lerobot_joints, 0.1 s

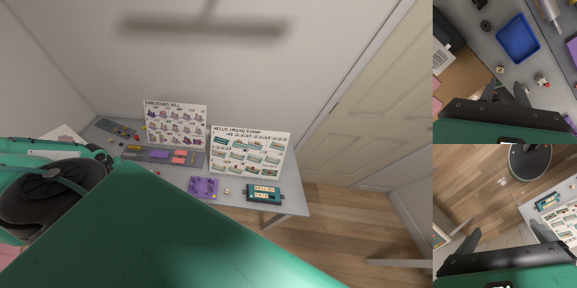R joints 48 77 -25 126 -83 115 -134, 406 -409 494, 0 0 -100, 0 100 0, 110. L joints 72 109 -127 105 80 -36 -118, 174 655 113, 0 -1 -100, 89 -45 0, 40. Torso joints 839. Base. Head 29 52. Camera 118 37 823, 54 30 -78, 48 -88 0
{"right_j1.pos": 48.5, "right_j2.pos": 76.5, "right_j3.pos": -24.9, "right_j4.pos": 126.1, "right_j5.pos": -82.7, "right_j6.pos": 114.8, "right_j7.pos": -134.1, "right_grip.pos": 100, "left_j1.pos": 72.1, "left_j2.pos": 109.0, "left_j3.pos": -127.3, "left_j4.pos": 104.9, "left_j5.pos": 79.6, "left_j6.pos": -36.0, "left_j7.pos": -117.7, "left_grip.pos": 36, "t1.pos": 838.9, "forward.pos": 0.0, "left.pos": 0.0, "turn_left.pos": 0.0, "pan.pos": 28.7, "tilt.pos": 51.6}

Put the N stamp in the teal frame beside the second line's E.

{"right_j1.pos": 48.1, "right_j2.pos": 76.7, "right_j3.pos": -24.9, "right_j4.pos": 126.2, "right_j5.pos": -82.9, "right_j6.pos": 114.4, "right_j7.pos": -134.2, "right_grip.pos": 100, "left_j1.pos": 68.0, "left_j2.pos": 106.2, "left_j3.pos": -127.7, "left_j4.pos": 101.8, "left_j5.pos": 81.7, "left_j6.pos": -30.7, "left_j7.pos": -119.2, "left_grip.pos": 36, "t1.pos": 841.1, "forward.pos": -0.1, "left.pos": -0.2, "turn_left.pos": 0.0, "pan.pos": 28.7, "tilt.pos": 51.6}
